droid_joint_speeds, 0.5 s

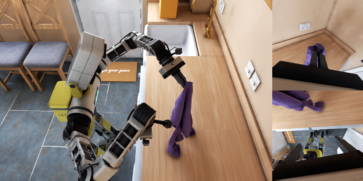R joints 128 54 -87 93 -52 111 -134, 374 -237 1247, -1 25 -97, 10 -96 -25, 110. L joints 116 22 -79 80 93 -56 21, 553 -46 1320, 60 -63 -49, -73 -69 0, 5. Torso joints 417. Base. Camera 387 -644 1998, -6 64 -77, 100 4 -4

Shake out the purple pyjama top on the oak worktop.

[0.25, -0.18, -0.27, 0.03, 0.00, 0.05, -0.06, 0.00, -0.23, 0.50, -0.07, 0.60, 0.03, -0.02, -0.08, 0.97, 0.000, 0.000, 0.000, 0.000]
